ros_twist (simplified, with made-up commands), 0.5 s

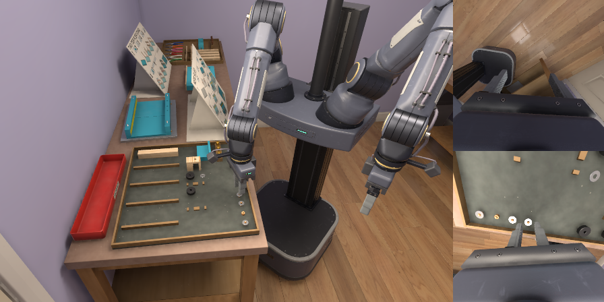R 500 28 50, 0 0 -100, -47 -88 1, 25. L 377 372 140, 0 -1 -100, 100 7 0, 90. Base. Camera 1025 420 713, -60 -51 -62, -65 76 0

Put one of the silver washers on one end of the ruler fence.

right_twist: {linear: {x: -0.001, y: 0.000, z: -0.041}, angular: {x: 0.00, y: -0.01, z: 0.00}}
right_gripper: {position: 0.025}
left_twist: {linear: {x: 0.000, y: 0.000, z: 0.000}, angular: {x: 0.00, y: 0.00, z: 0.00}}
left_gripper: {position: 0.090}
cmd_vel: {linear: {x: 0.000, y: 0.000}, angular: {z: 0.000}}
